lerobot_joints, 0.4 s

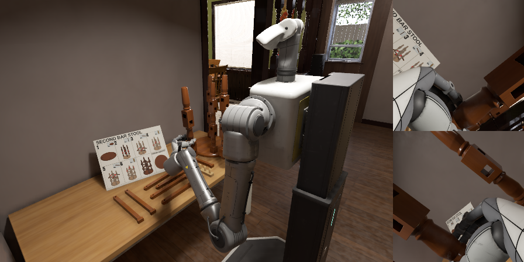R joints -8 33 8 126 101 -47 38, 493 -222 933, 1 100 0, 100 -1 0, 31, tips 14 25 133, 25 71 135, 7 72 135, -12 74 131. L joints -6 13 -9 133 65 -48 50, 489 70 924, 0 -100 1, -100 0 0, 28, tips 15 -26 134, 25 -70 135, 6 -71 135, -12 -74 131. Torso joints 672. Base. Camera -281 802 1411, 65 -66 -39, -72 -69 -4
{"right_j1.pos": -8.0, "right_j2.pos": 33.5, "right_j3.pos": 8.1, "right_j4.pos": 126.4, "right_j5.pos": 101.0, "right_j6.pos": -46.6, "right_j7.pos": 37.6, "right_grip.pos": 30, "right_thumb_x.pos": 14.4, "right_thumb_y.pos": 24.7, "right_thumb_z.pos": 133.4, "right_index_x.pos": 25.2, "right_index_y.pos": 71.3, "right_index_z.pos": 135.0, "right_middle_x.pos": 7.4, "right_middle_y.pos": 71.9, "right_middle_z.pos": 135.2, "right_ring_x.pos": -11.6, "right_ring_y.pos": 73.8, "right_ring_z.pos": 131.5, "left_j1.pos": -5.6, "left_j2.pos": 12.6, "left_j3.pos": -9.5, "left_j4.pos": 133.5, "left_j5.pos": 65.5, "left_j6.pos": -48.0, "left_j7.pos": 50.2, "left_grip.pos": 27, "left_thumb_x.pos": 14.5, "left_thumb_y.pos": -26.1, "left_thumb_z.pos": 134.0, "left_index_x.pos": 24.5, "left_index_y.pos": -70.4, "left_index_z.pos": 135.2, "left_middle_x.pos": 6.4, "left_middle_y.pos": -71.0, "left_middle_z.pos": 135.0, "left_ring_x.pos": -11.6, "left_ring_y.pos": -73.6, "left_ring_z.pos": 131.3, "t1.pos": 672.2, "forward.pos": 0.0, "left.pos": 0.0, "turn_left.pos": 0.0}

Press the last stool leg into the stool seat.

{"right_j1.pos": -8.1, "right_j2.pos": 33.5, "right_j3.pos": 8.3, "right_j4.pos": 126.4, "right_j5.pos": 101.2, "right_j6.pos": -46.7, "right_j7.pos": 37.5, "right_grip.pos": 16, "right_thumb_x.pos": 4.4, "right_thumb_y.pos": 53.6, "right_thumb_z.pos": 124.4, "right_index_x.pos": 23.3, "right_index_y.pos": 56.7, "right_index_z.pos": 130.8, "right_middle_x.pos": 6.4, "right_middle_y.pos": 65.0, "right_middle_z.pos": 133.1, "right_ring_x.pos": -11.8, "right_ring_y.pos": 67.8, "right_ring_z.pos": 129.7, "left_j1.pos": -5.6, "left_j2.pos": 12.5, "left_j3.pos": -9.6, "left_j4.pos": 133.6, "left_j5.pos": 65.3, "left_j6.pos": -48.0, "left_j7.pos": 50.4, "left_grip.pos": 13, "left_thumb_x.pos": 14.5, "left_thumb_y.pos": -56.0, "left_thumb_z.pos": 124.0, "left_index_x.pos": 22.9, "left_index_y.pos": -54.6, "left_index_z.pos": 130.0, "left_middle_x.pos": 6.1, "left_middle_y.pos": -63.2, "left_middle_z.pos": 132.2, "left_ring_x.pos": -11.5, "left_ring_y.pos": -68.3, "left_ring_z.pos": 129.5, "t1.pos": 672.4, "forward.pos": 8.5, "left.pos": -74.8, "turn_left.pos": 1.3}
